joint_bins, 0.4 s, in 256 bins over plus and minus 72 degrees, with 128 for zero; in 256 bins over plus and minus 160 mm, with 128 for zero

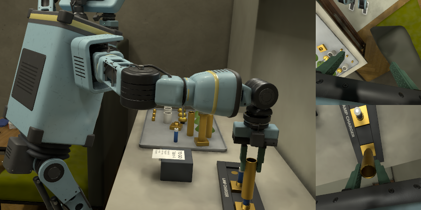R joints 113 111 -96 82 -92 88 -74, 200 -751 983, 0 0 -100, 70 -72 1, 32. L joints 3 139 37 119 138 -79 47, 353 249 1213, 0 0 -100, 0 100 0, 110. Torso joints 472. Base. Camera -516 -1195 1382, 62 73 -28, 77 -64 4

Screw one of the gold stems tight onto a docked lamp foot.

127 128 125 128 129 125 128 55 128 128 128 128 128 128 128 255 128 128 128 128
